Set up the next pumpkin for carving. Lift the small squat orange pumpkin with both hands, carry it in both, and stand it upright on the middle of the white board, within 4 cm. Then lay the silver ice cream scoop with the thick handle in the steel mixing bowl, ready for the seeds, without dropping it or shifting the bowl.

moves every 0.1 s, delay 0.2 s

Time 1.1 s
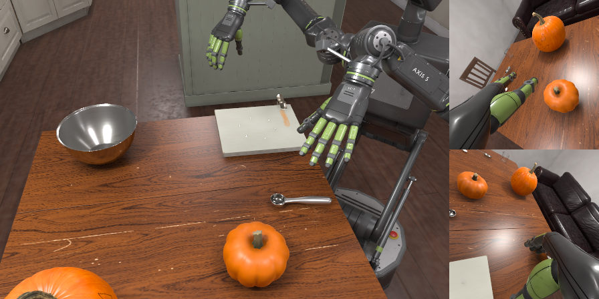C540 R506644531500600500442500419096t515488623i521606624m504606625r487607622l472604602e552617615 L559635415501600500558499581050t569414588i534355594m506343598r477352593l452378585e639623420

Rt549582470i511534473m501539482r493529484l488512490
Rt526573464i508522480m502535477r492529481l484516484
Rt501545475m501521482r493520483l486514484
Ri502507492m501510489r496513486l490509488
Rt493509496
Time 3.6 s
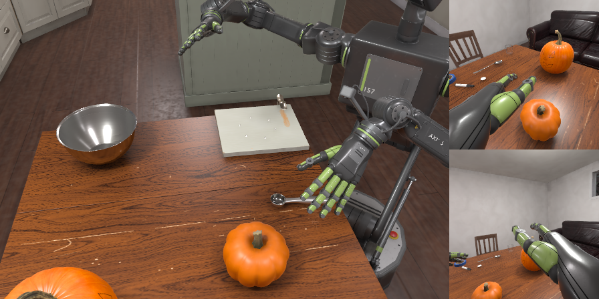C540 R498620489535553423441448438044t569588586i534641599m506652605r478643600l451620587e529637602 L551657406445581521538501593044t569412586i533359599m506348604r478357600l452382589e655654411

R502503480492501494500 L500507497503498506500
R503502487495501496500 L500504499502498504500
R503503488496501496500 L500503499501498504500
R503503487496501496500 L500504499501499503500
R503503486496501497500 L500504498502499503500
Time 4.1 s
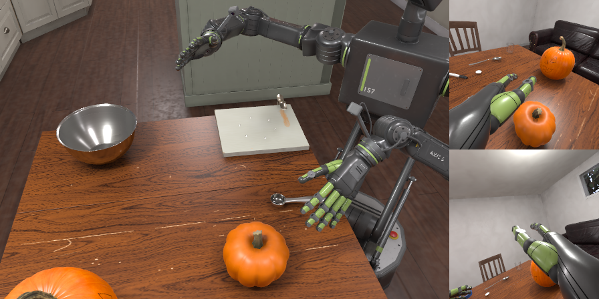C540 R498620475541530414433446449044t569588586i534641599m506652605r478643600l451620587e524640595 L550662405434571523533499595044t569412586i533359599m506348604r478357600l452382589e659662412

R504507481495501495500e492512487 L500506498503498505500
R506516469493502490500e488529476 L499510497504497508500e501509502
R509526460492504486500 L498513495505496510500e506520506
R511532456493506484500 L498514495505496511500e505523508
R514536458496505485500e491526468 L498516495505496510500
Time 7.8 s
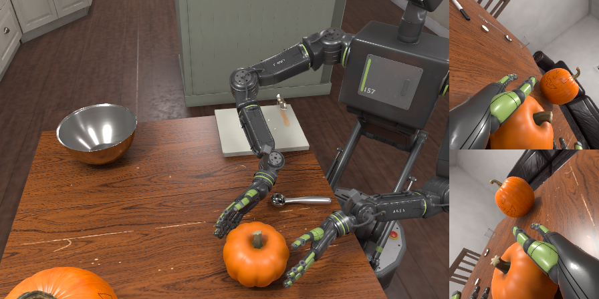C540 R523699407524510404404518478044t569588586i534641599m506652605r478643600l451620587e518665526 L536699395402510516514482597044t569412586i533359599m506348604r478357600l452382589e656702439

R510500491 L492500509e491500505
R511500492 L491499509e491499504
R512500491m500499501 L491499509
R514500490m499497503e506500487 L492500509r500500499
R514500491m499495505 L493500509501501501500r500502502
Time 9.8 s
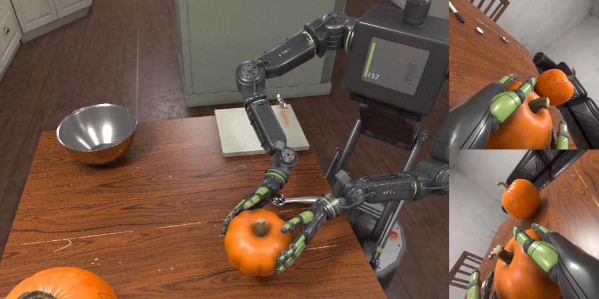C540 R528687400521511403403518482044t569588586i533641599m504652603r477643599l451620587e522653518 L529687399401512512510481598045t569412586i533359599m505345601r475357598l452380587e649689445

R512475495m502494507l501502496e503481495 L494472510m501508509r506506508l499498495e495476498
R513476494r502496504l501503495e503481495 L494474510m500508508r505507508l500500499e495476498
R512475494r502496504l500504493e503480495 L493473510r505506508l500500502e495475497
R513475494i500496504m502492508l499504493e503480494 L493473510m499508508r505507508l500502504e495475497
R513477494l499503495e503481494 L494474510l500502502e495476498
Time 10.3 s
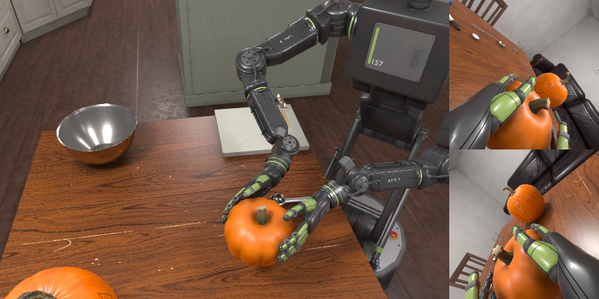C540 R528676400520511403403519482044t569588586i534640600m505653602r477643599l452620587e522642518 L530676399401512512510481598044t569412586i533359599m507347603r477356598l451379583e649678445

R513482495m503491509l499500500e504485494 L494479510e495478499
R513489495i500496504l499499501e504492495 Lm498507507r505509509e495485498
Rl500498502 Lr506509510
hold
Ri500497504
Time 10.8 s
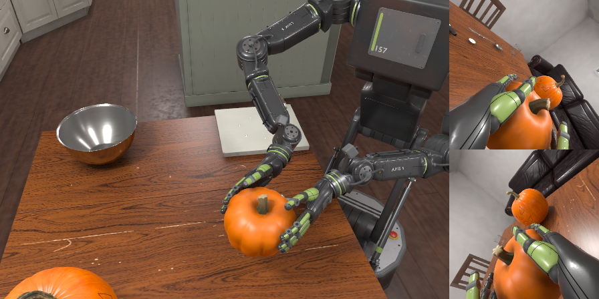C540 R528668400520510403403519482044t569588586i534641599m505652603r478643600l451622585e522633518 L529668399401512512510481598044t569412586i533359599m507349604r477356598l451381587e649668446

Rm503491509 L494491510
R513495495 Lm498506506r506510511
R514496503499497500500i499495505 L494493518500506503500
R516498515499500500500 L496494530500508503500r507511511
R517500522500501500500 L497495538499510503500m498505506r507512512
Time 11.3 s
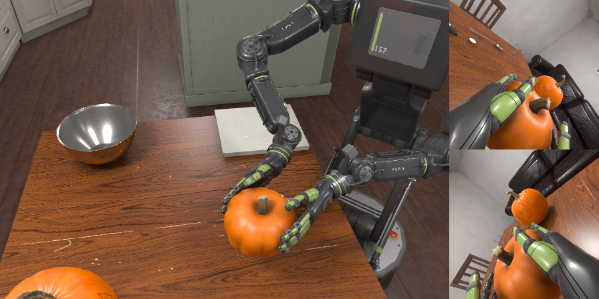C540 R528668400520510403403519482045t569588586i534643598m506652604r478643600l452620587e522633518 L530669399401512512509481598043t569412586i533359599m506349604r477355597l451380586e650669446

R518500524500501500500 L497495540499511503500
R518501528499502501500r500498502e497504512 L497496544500512503500m498505506r507511511
R519502535499504501500i498495504m502493507e497505515 L497497551500514503500r507510510
R519503539499504500500i498495504m502493506e498508518 L498498556499515503500m498507507
R519502540499504500500i498495504m503494506r500499501e499510519 L499498559500515503500m498506507r507508509
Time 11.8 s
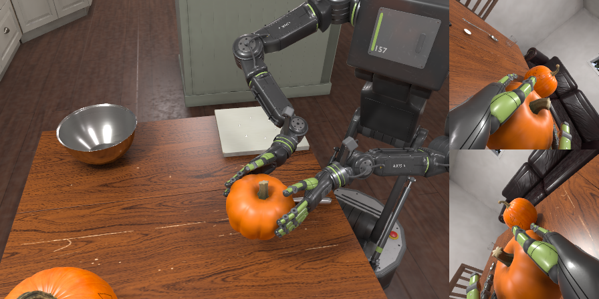C540 R529670415509511401402518493044t569588586i534642598m506651605r478642600l452620587e520635526 L531671413403512522519481596044t569412586i533359599m506347603r477358600l451380586e655672448

R519503541499505500500i499495503e500510518 L499499561500515503500m498507507r508508508
R518503541499505500500i499496502e501509516 L499499561500516503500
R518503541499505500500i499496502m503493507e501509517 L499499561500516504500r508509509
R516502540498506500500m503491509e502510516 L500499561501516504500m498504503
R515502540498506500500m503490510l500499501e504512519 L500499562501516503500m498503502
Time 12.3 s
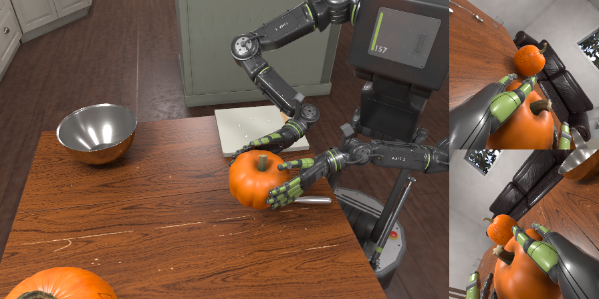C540 R532674441490511401402518512045t569588586i534641598m505654602r478644598l452620586e519640538 L534674439409513539537481591043t569412586i533359599m506351607r477356598l451380586e661676451

R514502540498506500500i499498503m503490511e508518527 L501500562502516503500m498502501r508509508
R514503540498506500500i499497504m504489512r500496505e513523534 L502500563502516503500m498500501r507509508
R513503540498506500500i498497505e515523537 L502500563502516503500m499500500r507509508
R512502541497506500500i498496506m504487514r500495506l500499501e517519538 L502499564502516503500m499500500r506508508
R512502540497506500500i498495506m504486514e519516539 L502500564502516503500r506507507
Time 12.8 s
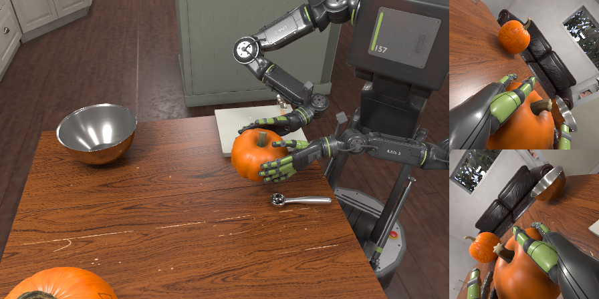C540 R535677468471512405407518531046t569588586i534642597m505655600r478645597l452620586e523649552 L536678466419513557554481582042t569412586i533359599m505351606r478355598l451380586e664678453

R510503539498506500500m504486514r501494506e520512539 L502499564502516503500m499500501r506507507
R509504540498506501500m504486514e521509539 L502500565503516503500m499501501r506507507
R509503539497506501500i498496505m504486513r501495505l500501500e521505538 L503500564503516503500r506507507
R509502539497506500500e522502538 L503500565502516502500m500505506r505506506
R508502536498506500500m505485514e522498536 L503499563502515502500m500505506r505505504
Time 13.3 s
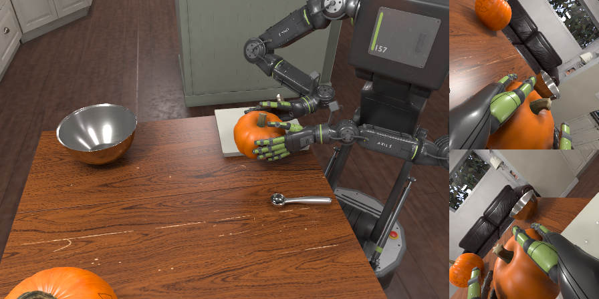C540 R538681495452512413415517549045t569588586i534641598m505653602r478643599l452619587e534658575 L538682492432513572570482569045t569412586i533359599m505345601r478354596l451380586e661679457

R506504534498505501500r501495506e522495534 L504501561503515502500m500505505r505504504
R505504531497504501500i498494506m505485514e520493531 L504500557503515503500m500506506r504504503
R504505529498504501500i498494507e518492528 L504501554502514502500m501506506r504504503
R503506525498504501500r501493507e517492523 L504501549502512502500r504505505
R503507521498503501500e517492521 L504502546503511502500m501505505r504505505
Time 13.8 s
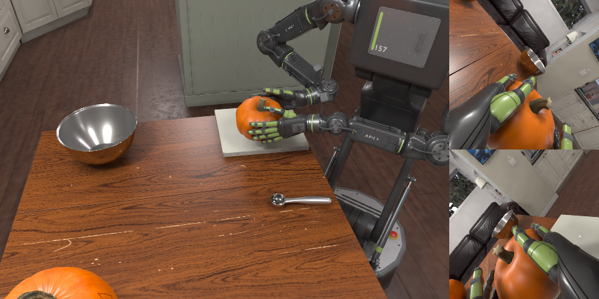C540 R540685520437511423425518564044t569588586i534642599m505652603r477644598l452620587e547657594 L540686518447512584582481554044t569412586i533359599m505347602r478352594l451380586e655679461

R502508516498501500500e516493518 L504505541503511502500m501506506r504505505
R501510511498500500500i498495505e513495514 L504506535502510502500r504505505
R500511504498499501500e512498509 L504506528r504506506
R499511497i498495505e512501506 L503506521503506502500m501506507r504506506
R499511493i498496504r501495505e510502504 L503506516r504506506
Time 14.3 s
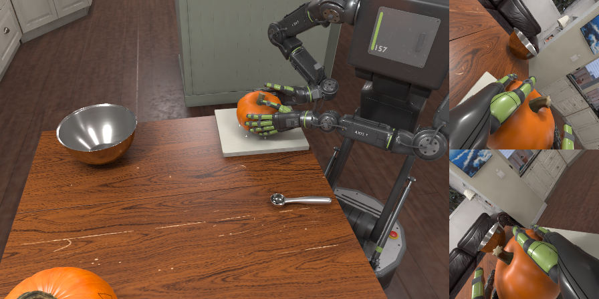C540 R541691535428511431433518572044t569588586i534641599m506651604r478642600l452620587e558654606 L541693534458513590588481544044t569412586i533359599m505348603r478351593l451380586e649678465

R499510491e507503501 L503505514r503506506
R498505491e502501500 L503501514m501507508r503506506
R498501490i497496504m504487513 Lr502506506
R498499489 Lr500505505
Ri496496505r499496504 Lm497508508r499505505
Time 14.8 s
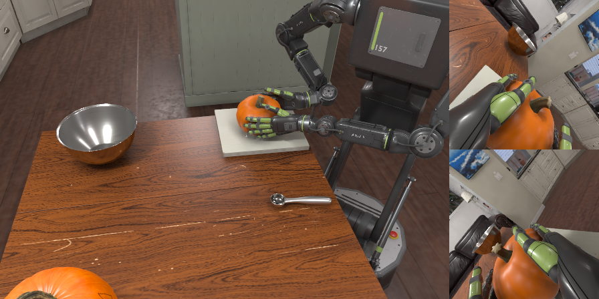C540 R541698538427511432434517573044t569588586i535641599m507652604r479642600l452620587e565656608 L541698536459512590589482542044t569412586i533359599m508347603r480352593l451380586e648678468

Ri496500501m503488512r499500500l499502497 Li501497497m497505505r499503502l500497498
R498498491i496502498m503491509r498503496l499504495 L504498511i501495494m496501501r498500498l499496495
R499498493i496503497m503491509r498504495e499496503 L503498507m496499500r498499497
R500498497498496500500i497503497m502491509r499505494e502494506 L502498503m496500501r498500498
R501498501i499502498m501492508 L501499499m497501502r498500498
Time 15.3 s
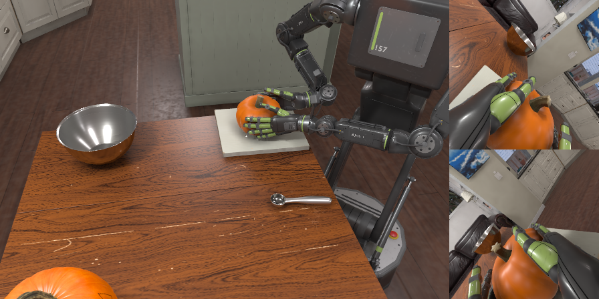C540 R541698538427511432434517573046t569588586i533643597m507655600r477644598l451623583e565656608 L541698536460512591589483542047t569412586i534355594m507346601r478350591l451377583e648678468

R502497505i502501498m500494506e504491509 L500499494r499499497
R503497508i503501499m499496504e509489512 L500499490r499498496
R506496512m499498501e507488511 L501498485r500499498
R507494514m499502496 L501496481m501499498r500500499
R502486516502500503500m499505493 L503493481500500501500m502498497r501500500
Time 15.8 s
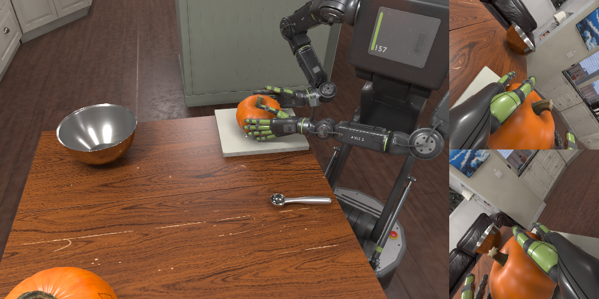C540 R543697542429510430432518571044t569588586i533646593m507646610r477648594l450624582e569652612 L541697533462510592590482539048t569412586i534354593m504345601r476352593l450376581e646676464

R495477517506502506500m499509490 L506492483500499502500m502497496
R490468515508502510500m499509490 L508491483500499502500
R489461511509500513500m499509490 L509490481500498502500
R491462500507496514500 L510488478501498503500
R495468487505492514500 L512487477501498503500
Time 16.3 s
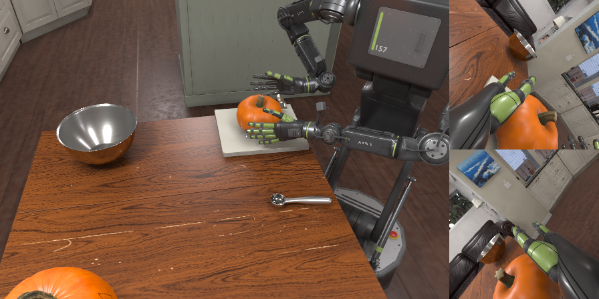C540 R541686551427508432432504573047t569588586i534646593m506653603r477648594l451624582e566643617 L543694523460510591590484541048t569412586i534354593m506344599r478354596l450376581e649674456

R498473478503488513500 L512486476500497503500
R500476473501486512500 L512486476500497503500
R501478470501486511500 L512487476501498503500
R501480469501485510500 L512487476501498504500
R501481468501484510500 L512487476500497503500
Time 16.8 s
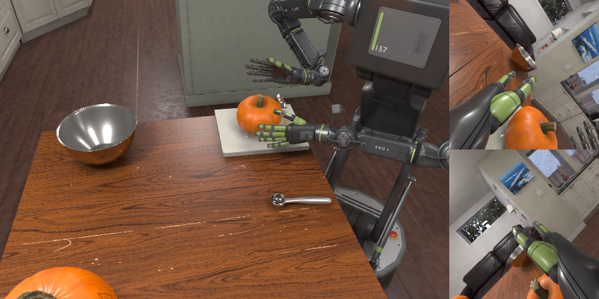C540 R539670541441497419421481559048t569588586i534646593m505656600r477648594l451624582e556637616 L549687510455507589588488545049t569412586i534354593m506343598r478354596l450376581e659674448

R502483467500484509500 L512487476500497503500
R502484467500485509500 L511488479501497502500
R502484467500485509500 L510489480501497502500
R502486469501486508500 L510490482500497502500
R503488473501487506500 L509491483500497501500
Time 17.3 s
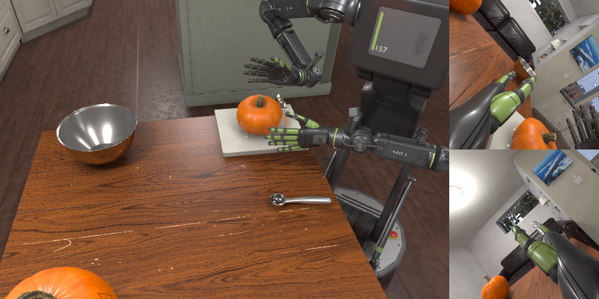C540 R541660523467490406413465534048t569588586i534646593m505656600r477648594l451624582e548635612 L555680498450504586586492550049t569412586i534354593m506343598r478354596l450376581e669673442

R502491483500492504500 L507494489
R501496493500497502500 L503497496501500501500
R501499499
hold
hold
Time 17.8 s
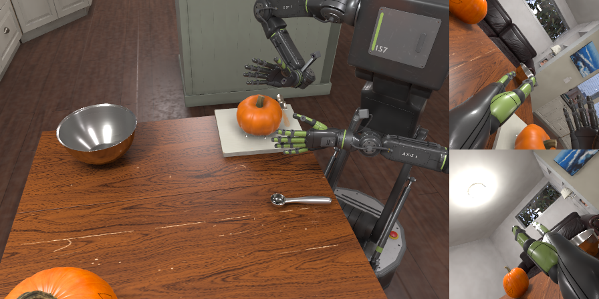C540 R543655513483489402412457520048t569588586i534646593m505656600r477648594l451624582e542634608 L558677492447503585585494553049t569412586i534354593m506343598r478354596l450376581e675671440

Rt502495503i499497504m500501499
Rt505473518i496488514m500495506r502487513l500498503
Rt490440534i493479521m501475519r506443527l506475519
Rt456416533i492470523m501459524r511405504l520434517
Rt445429518i494472517m501460516r511413461l527421482
Rt458458502i497481509m500476506r507453451l519445460
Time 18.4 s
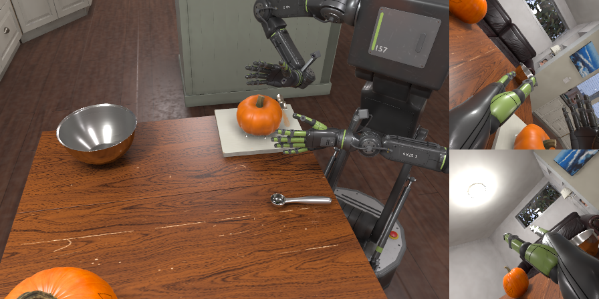C540 R543655513483489402412457520066t572560606i530635607m506647609r479627612l452617590e542634608 L558677492447503585585494553049t569412586i534354593m506343598r478354596l450376581e675672440

Rt481482497i499492504
Rt493493498l504499487
Rr500500494l501500495
Rl500501496
Rt500502501i500496501m500497500
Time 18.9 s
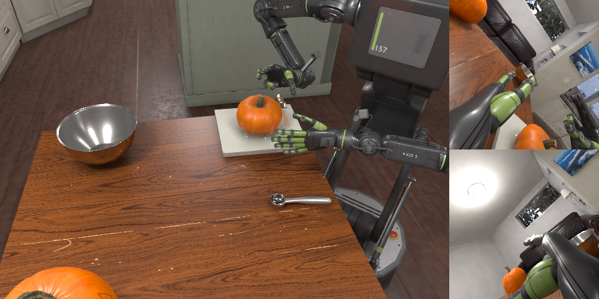C540 R543655513483489402412457520096t517488623i524607624m506607625r490540571l479538563e542634608 L558677492447503585585494553049t569412586i534354593m506343598r478354596l450376581e675672440

R502496491500496502500t500512501i500485501m500487500 L504497494500499500500
R502491480500491504500i500485501m500487500 L508493487500497500500
R502488472500488506500t500513500i500488500m500487500 L511490482500496501500
R503487468500486507500t500513500i500488500m500488500 L511489480500496501500
R503487466501485508500t500514500i500489500m500488500 L512488479501496501500
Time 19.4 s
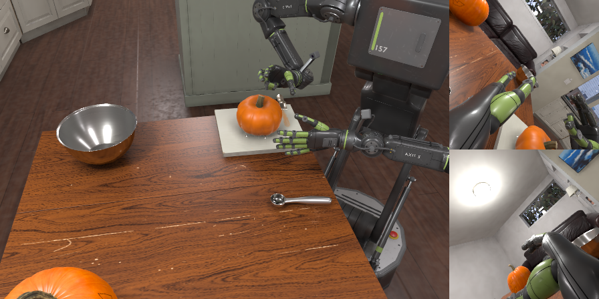C540 R543654509490488401412455515082t515497624i524593625m506596625r490540566l479539560e540633607 L559676490446503584584494555049t569412586i534354593m506343598r478354596l450376581e677671439

R503487465502484509500t500507500i500498500m500497500 L513488477501496501500
R503487465503484509500t500501500i500499500m500499500 L514488476501495501500
R504488465504485509500t500506500i499496500m500496500 L515487475501494501500
R505488466505485510500t501522497i499487498m500488498r500500497l500500498 L515486475501494500500
R505489468506486510500t500501500i500499500m500499500r500501500l501500500 L515486475501494500500
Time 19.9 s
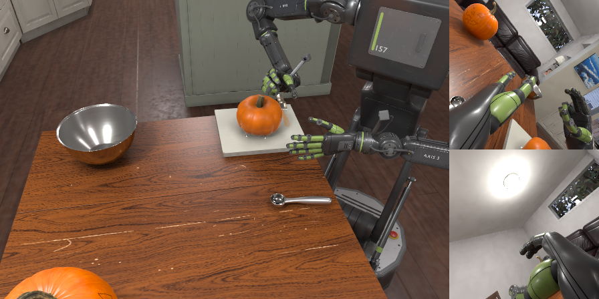C540 R546647491520491402420441489057t515511624i524582626m506584625r490540566l479539560e534633601 L565670477439502579579494561049t569412586i534354593m506343598r478354596l450376581e687669437

R505490469508487510500t499495500m500501500r500500501l500500501 L515487475502494500500
R505491470508487510500t499490501m500503501 L515487475502493499500
R506493471509488511500 L515487475501493499500e519492499
R507494473510489512500 L516487476501493499500e518491498
R507495475510490512500 L516487476502493499500
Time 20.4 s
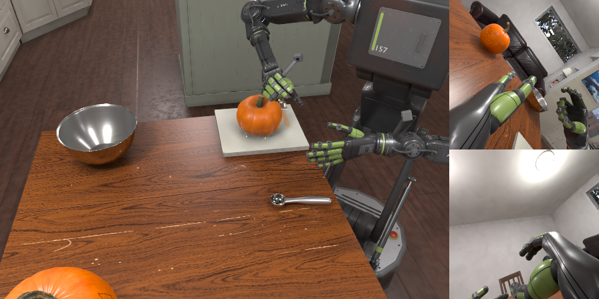C540 R549642474545508411439430463049t515515624i524579626m506580625r490540566l478539560e529634594 L573663463429501571570492570049t569412586i534354593m506343598r478354596l450376581e698666436

R507496477511491511500 L515487476502493499500
R507497480512492512500 L515487476502492499500
R507499482512493512500 L516487476502492498500
R506500485512494512500 L515488477501493498500
R506501488511496511500 L513489480501493499500
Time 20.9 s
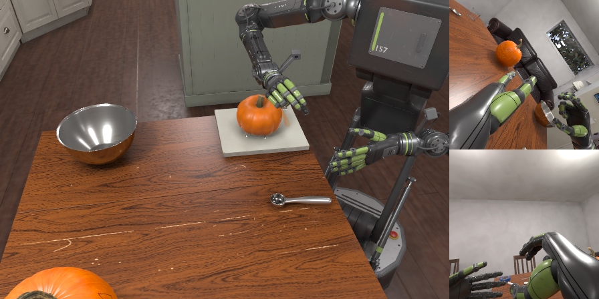C540 R553641461555536424464429440050t515514624i524579626m506579625r490540566l478539560e523634585 L580656449420501560560488579049t569412586i534354593m506343598r478354596l450376581e708662436

R506501489511497510500 L513489481502493498500
R507502490511497511500 L514489480502493498500
R506502491511498512500 L514488479502492498500
R507503492512499512500e492484481 L515489477502491497500e511489499
R508505493513499513500e494492479 L515487477502491497500
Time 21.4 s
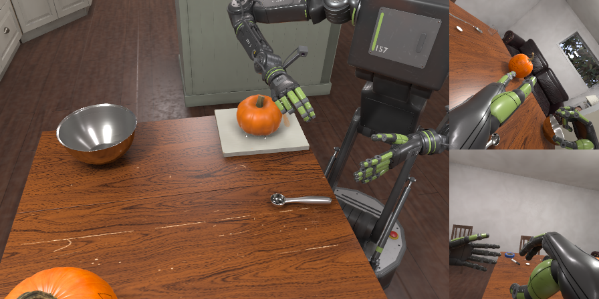C540 R556644454550562439483438423050t515514624i524579626m506579625r490540566l478539560e516623574 L587650436413503549548483586049t569412586i534354593m506343598r478354596l450376581e715657437

R509506494513499513500e494494479 L515487476502491497500
R509507495513499513500 L516488476502491497500
R508507496513500513500 L515488477502491497500
R508508497513501513500 L515487477503491496500
R508509498513502513500 L515487477503490496500
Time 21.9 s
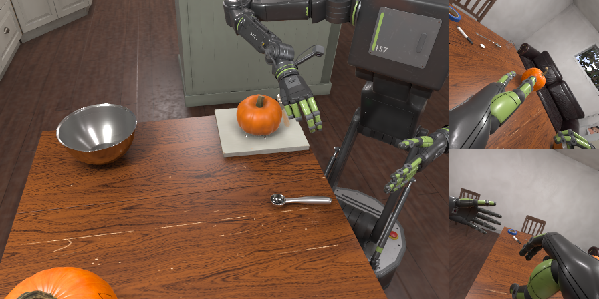C540 R559649451533584457497456410050t515514624i524579626m506579625r490540566l478539560e512617562 L595644422406507533531477592049t569412586i534354593m506343598r478354596l450376581e722651436

R508509498513502514500 L515487477502490496500
R508509498512502514500 L515488478502491497500
R508510498512501514500 L515487478503491497500e506483494
R508510499513501513500 L513488480503491497500e504484493
R507509499512502512500 L511489482502492497500e502488495
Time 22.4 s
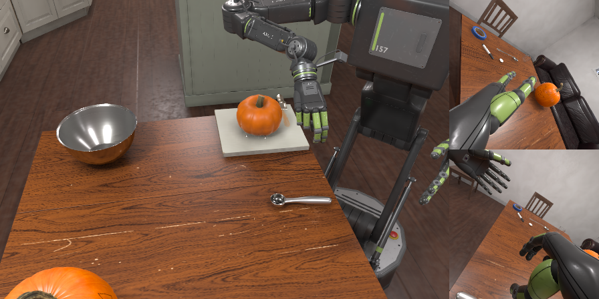C540 R562655450508597479502478402050t515514624i524579626m506579625r490540566l478539560e511616546 L603638409402512516512471595049t569412586i534354593m506343598r478354596l450376581e726644434

R506508499510502511500 L509492486501494497500
R504506500507501508500 L507494490501495498500
R502503501504500505500 L504495495
L501497499
hold
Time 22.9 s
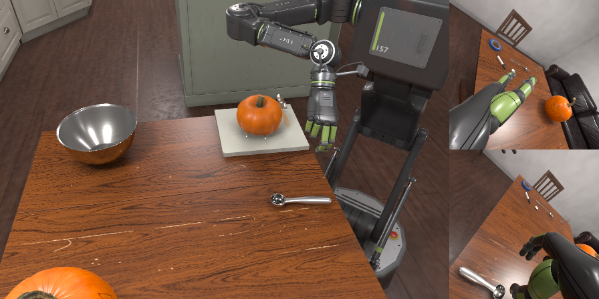C540 R564660449487599498502499400050t515514624i524579626m506579625r490540566l478539560e514613528 L609634398402517503497467594049t569412586i534354593m506343598r478354596l450376581e727637431

hold
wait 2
L500499502
R500500502 L499499503
hold
R500499502
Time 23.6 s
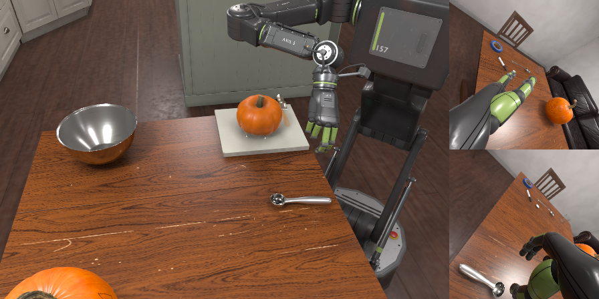C540 R564660449486599500502500400050t515514624i524579626m506579625r490540566l478539560e514612527 L609634398402517503497467594049t569412586i534354593m506343598r478354596l450376581e727637431

hold
hold
R500500501 L500500501
R500504501e500502500 L500504501e499505499
R500510502e500508500 L500510502e499511499
R500515502e500516500 L500515502e499517499
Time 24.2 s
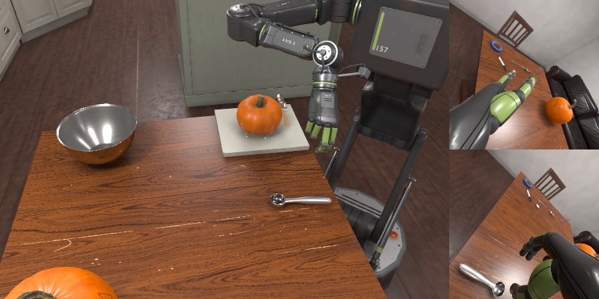C540 R564661449486599500502500400050t515514624i524579626m506579625r490540566l478539560e514612527 L609634398402517503497467594049t569412586i534354593m506343598r478354596l450376581e727637431

R500519501e500520500 L500519502e499520500
R500525501e500523500 L500524501e500523501
R500524501e500523500 L500524501e500523501
R499521501e500522500 L500521501e499522500
R499518501e500521500 L500518501e499521499
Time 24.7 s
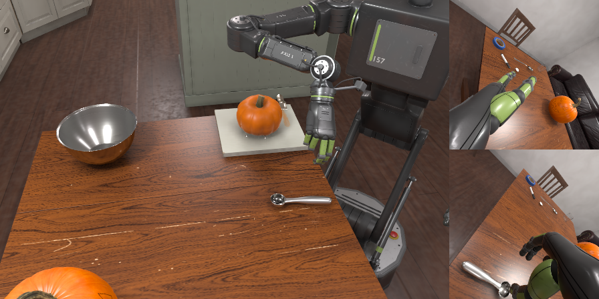C540 R564672450486599500502500400050t515514624i524579626m506579625r490540566l478539560e514621527 L609645398402517503497467594049t569412586i534354593m506343598r478354596l450376581e727646431

R500521501e500522500 L500520501e499522500
R500520501e500521500 L500519501e500521500
R500519501e500520500 L500519501e500520500
R500518501e500520500 L500518501e500520499
R500520502e500521500 L500520502e500521500
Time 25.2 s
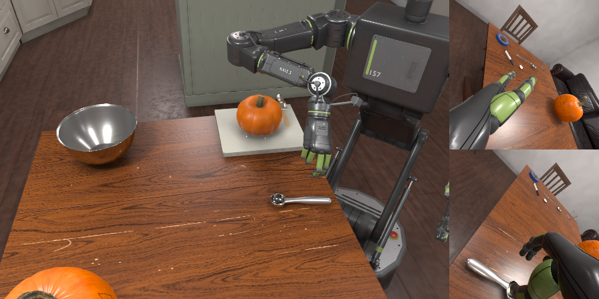C540 R564684449486599500502500400050t515514624i524579626m506579625r490540566l478539560e514633527 L609657398402517503497467594049t569412586i534354593m506343598r478354596l450376581e727658432

R500519502e500520500 L500519502e500521500
R500520501e500520500 L500519501e500521500
R500519501e500521500 L500519501e500521500
R500519501e500521500 L500519501e500521500
R500520501e500520500 L500519501e500520500
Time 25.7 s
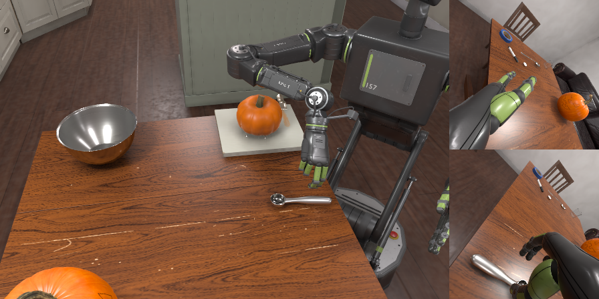C540 R564695450486599500502500400050t515514624i524579626m506579625r490540566l478539560e514644527 L609668398402517503497467594049t569412586i534354593m506343598r478354596l450376581e727670431

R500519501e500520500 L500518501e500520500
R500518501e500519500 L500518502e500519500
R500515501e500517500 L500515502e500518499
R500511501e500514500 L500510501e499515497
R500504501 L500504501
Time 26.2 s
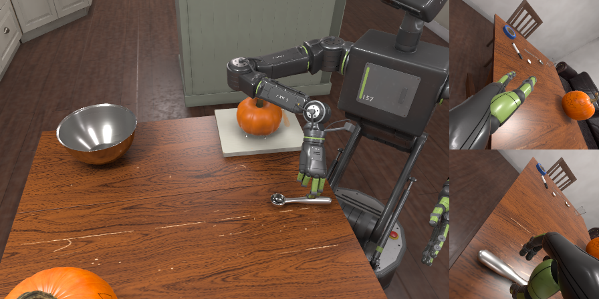C540 R564706450486599500502500400050t515514624i524579626m506579625r490540566l478539560e514655527 L609679398402517503497467594049t569412586i534354593m506343598r478354596l450376581e727681432

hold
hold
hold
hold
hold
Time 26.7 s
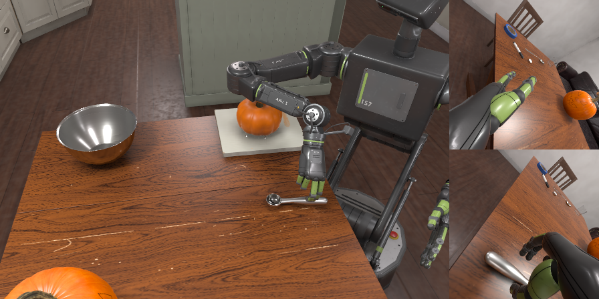C540 R564708450486599500502500400050t515514624i524579626m506579625r490540566l478539560e514659527 L609681398402517503497467594049t569412586i534354593m506343598r478354596l450376581e727685431

R487499500
R475499498
R471501498
R473504498
R483508499
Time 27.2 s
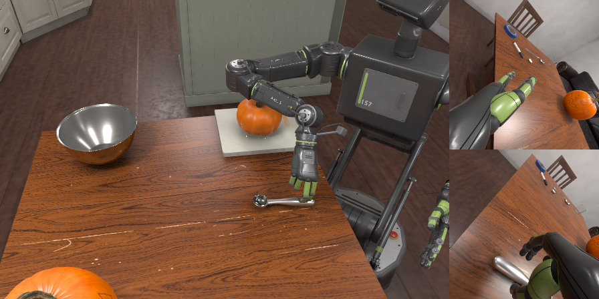C540 R557708449485599500502500400050t515514624i524579626m506579625r490540566l478539560e513659530 L609681398402517503497467594049t569412586i534354593m506343598r478354596l450376581e727685431

R493512500
R498514501
R500514501
R500513501
R500512501
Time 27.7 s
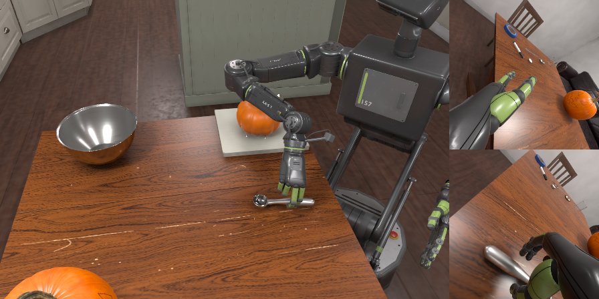C540 R551714448486599500502500400050t515514624i524579626m506579625r490540566l478539560e512661535 L609681398402517503497467594049t569412586i534354593m506343598r478354596l450376581e727685431

hold
R501502501
hold
hold
Rt500506500i500495500m500495500
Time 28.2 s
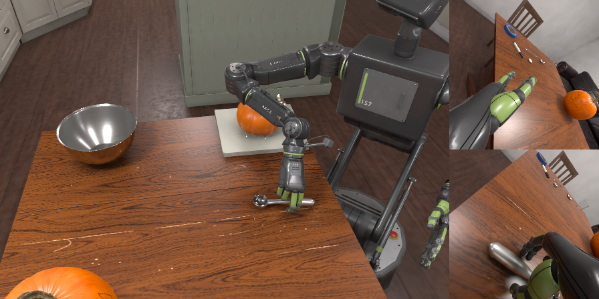C540 R551718448486599500502500400050t515514624i524579626m506579625r490540566l478539560e513664535 L609681398402517503497467594049t569412586i534354593m506343598r478354596l450376581e727685431

hold
Ri500495500m500495500
Rt500504500i500494500m500495500
Rt500503500i500494500m500495500
Rt500503500i500494500m500495500
Rt500504500i500494500m500495500
